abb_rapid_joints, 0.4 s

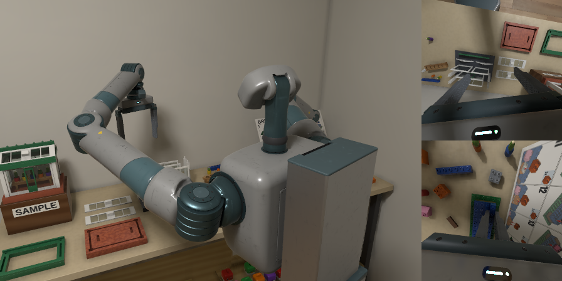R joints 116 20 118 95 -116 -54 7, 417 -695 854, 0 0 -100, 96 -29 0, 14. L joints 105 17 -76 72 98 -111 59, 668 82 1123, 0 0 -100, 0 100 0, 128. Torso joints 628. Base. Camera -455 619 1561, 73 -59 -35, -63 -78 -2
T_ROB_R: MoveAbsJ [115.7,19.6,117.8,95.3,-115.6,-53.9,6.5], vmax, fine, tool0;
T_ROB_R: g_MoveTo 14.5;
T_ROB_L: MoveAbsJ [104.7,16.8,-75.9,72.3,98.3,-111.4,58.8], vmax, fine, tool0;
T_ROB_L: g_MoveTo 128.0;
Set_torso [628.0];
Set_base [0.0,0.0,0.0];

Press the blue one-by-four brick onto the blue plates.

T_ROB_R: MoveAbsJ [115.3,19.8,118.4,95.4,-115.0,-53.4,6.2], vmax, fine, tool0;
T_ROB_R: g_MoveTo 0.0;
T_ROB_L: MoveAbsJ [104.7,16.7,-75.9,72.2,98.3,-111.4,58.7], vmax, fine, tool0;
